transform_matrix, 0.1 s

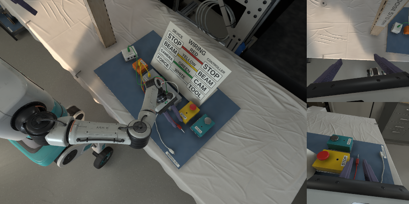R 418 -585 59, -18 -75 -64, -97 23 0, 38. L 408 336 365, 29 0 -96, 0 -100 0, 128. Base. Camera 153 -604 976, 30 20 -93, 56 -83 0
right matrix: -0.148 -0.973 -0.175 0.418 -0.624 0.229 -0.747 -0.585 0.767 -0.001 -0.641 0.059; gripper: 0.038
left matrix: 0.956 0.000 0.294 0.408 0.000 -1.000 0.000 0.336 0.294 0.000 -0.956 0.365; gripper: 0.128
base: 0.000 0.000 0.000

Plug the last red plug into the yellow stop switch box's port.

right matrix: -0.150 -0.971 -0.186 0.415 -0.629 0.239 -0.740 -0.598 0.763 0.006 -0.646 0.043; gripper: 0.022
left matrix: 0.956 0.000 0.293 0.408 0.000 -1.000 0.000 0.336 0.293 0.000 -0.956 0.365
